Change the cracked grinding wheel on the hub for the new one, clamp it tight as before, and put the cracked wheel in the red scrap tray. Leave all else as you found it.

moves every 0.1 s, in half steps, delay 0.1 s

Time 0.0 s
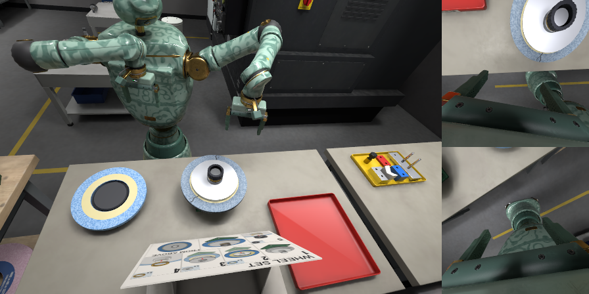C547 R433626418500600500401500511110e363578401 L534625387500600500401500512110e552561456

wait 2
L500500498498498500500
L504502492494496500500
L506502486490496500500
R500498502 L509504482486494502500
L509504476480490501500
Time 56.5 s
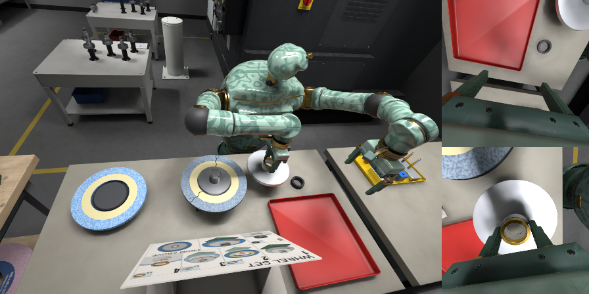C547 R566661372500600500485500599058e494603364 L629627343500600501485500599110e660594406

R498572504
R498550502
R498530502
R498514502
R498504504
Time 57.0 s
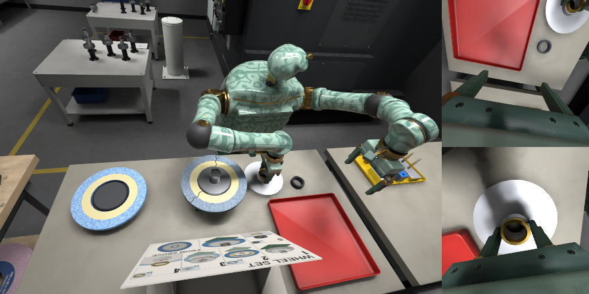C547 R565677372500600500485500599058e495610362 L629627343500600500485500599110e660594406

hold
hold
R500504502500500500526
hold
hold
hold
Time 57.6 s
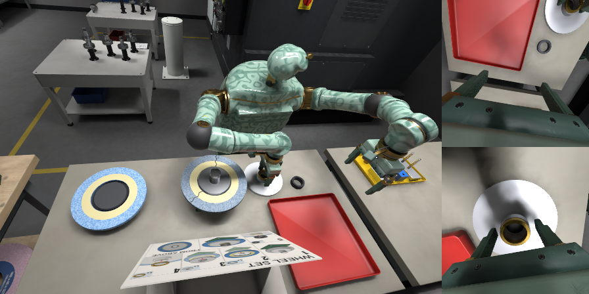C547 R565677373500600500485500599084e495611362 L629627344500600501485500599110e660595406

R498486502
R498462502
R492436498500500500526
R482416493500500498500
R474406493
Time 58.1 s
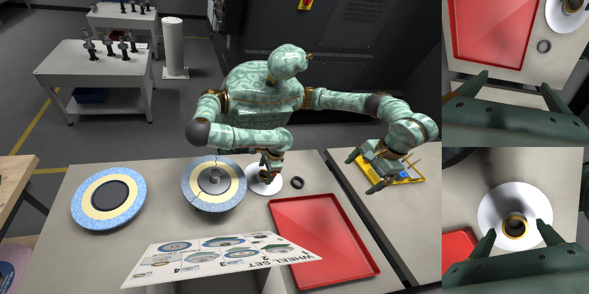C547 R564668372500600500485500599109e492604364 L629627344500600500485500599110e660594406

R468404493502500498500
R460408491 L484502505
R451414484500500498500 L456508508500500502500
R435430482500500496500 L430514512500500506500
R421448477500500496500 L415518515498498506500
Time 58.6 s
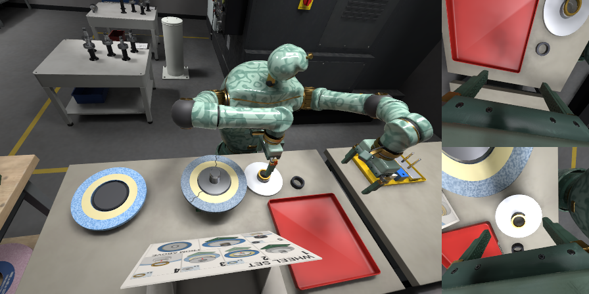C547 R553643369503600500485500599110e477594373 L623629345499600500485499599110e658596404

R411468475502500496500 L409520517498498506500
R405486473502500496500 L409520517500500506500
R403496473500500496500 L409520517500500506500
R403500473500500494500 L407520517500500508500
R403500473500500494500 L407520517500500508500
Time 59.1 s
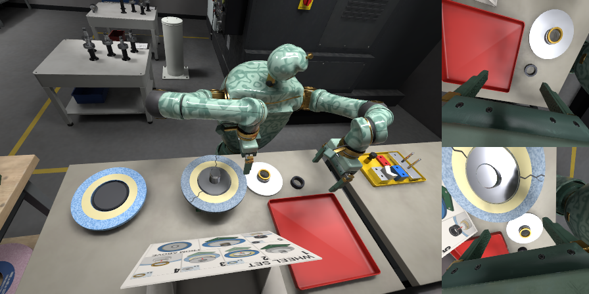C547 R529637361509600502484500599110e455600384 L598635348493600499485500599110e651602397

R401500473500500496500 L409522517498500508500
R401500473500500496500 L409522515498498508500
R403500473502500496500 L409520517500498506500
R403502473502500496500e463524541 L409520517500500506500
R403506473500500496500e469520539 L409520515498500508500
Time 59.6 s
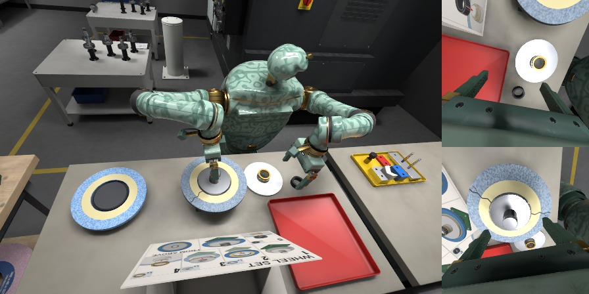C547 R503637354516599503484500599110e441608396 L573641353487599498484500599110e637607391

R405516475500500498500e473528531 L409520515498500508500
R413536477500500498500e475540525 L409522517500500508500
R427548479500500498500e479540521 L413520515500500506500
R446546486 L423518513498498506500
R468532493500500500500 L446510510
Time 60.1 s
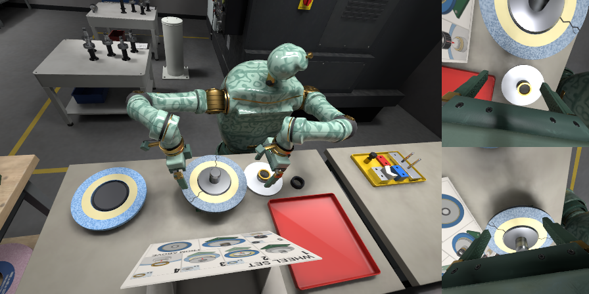C547 R480645347521598503483500599110e434617403 L548647356481598497484500599110e621613388

R488514498 L478504505
hold
hold
hold
hold
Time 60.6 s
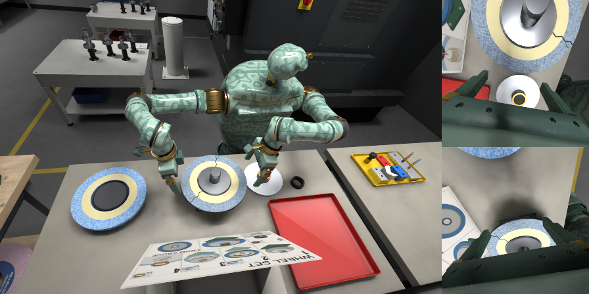C547 R478648346521598503483500599110e434618404 L543648357480598496483500599110e619613388

hold
L502498500
hold
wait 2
R500520500 L498518504
R502540500 L494540504
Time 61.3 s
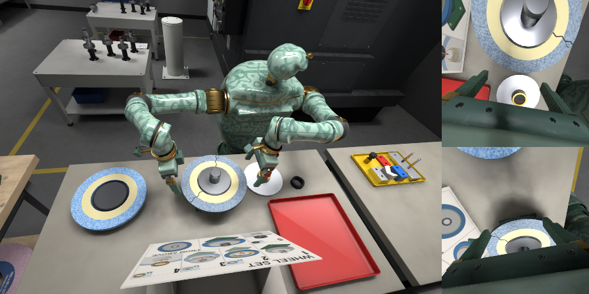C547 R478648346521598503483500599110e434619404 L543648357480598496483500599110e619614387

R504552500 L494550502500502500500
R504552502 L494552502
R504542504 L498544502
R502532502500498500500 L498532500
R508518502 L492518500
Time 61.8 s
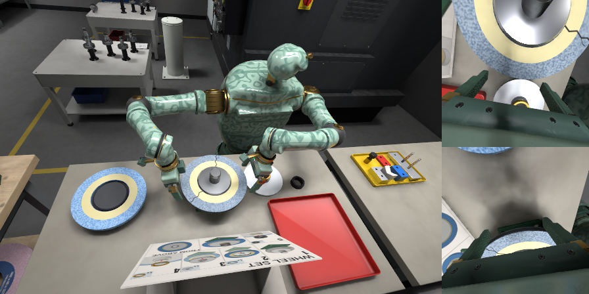C547 R479661346520598503483500599110e432623406 L542661357480598497484500599110e619622386

R514508504500500500500 L486508500
R516500505 L484502499
R514498502 L486498500
R510498502 L490498500
R510498502 L490498500500500502500
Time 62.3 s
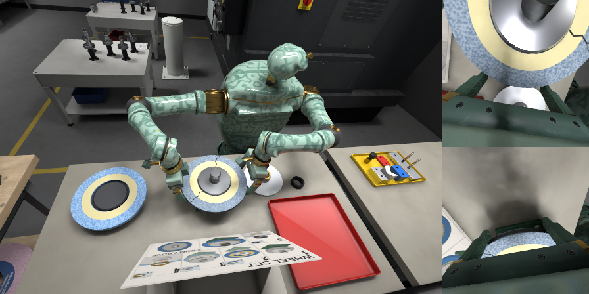C547 R481663347520598504483500599110e433623405 L539663357480598497484500599110e616623386

R512500502
hold
L490498500
hold
R512496502 L490496500
R512484502 L488484500
R514468502 L488466500
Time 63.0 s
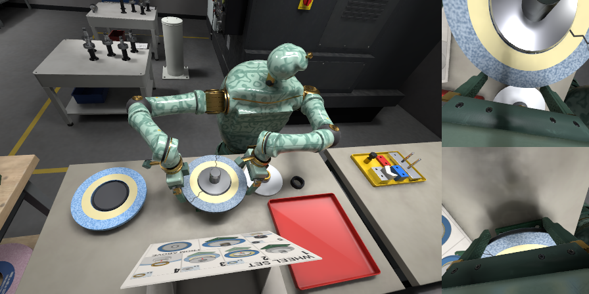C547 R481663346519598504483500599110e433622404 L539663357481598497484500599110e616622386

R514448504 L488446502
R516434505 L488434502
R516422505 L490422502
R524412505 L496412500
R550422502e523452477 L522422499
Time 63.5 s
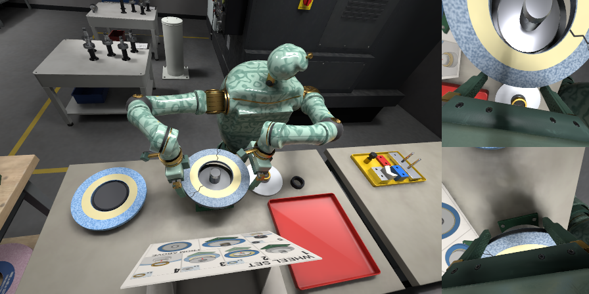C547 R482648346518598504483500598110e435616401 L540648356482598497484500599110e614610389

R580442499e529452469 L552442496
R602466498e536466457 L574470495
R610488498 L582488495
R612496498 L584498495e582522501
R612496498 L584498495e580520507
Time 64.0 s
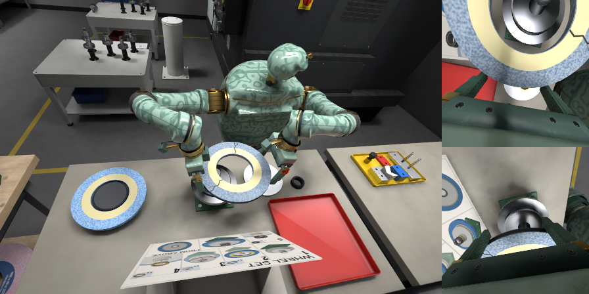C547 R502640344518598504483499599110e445607390 L560639354482598497484500599110e633608390

R614498498 L584498495
R614498498 L584498495
R612498498 L584498495
R612498496 L584500495
R612502492 L584504491
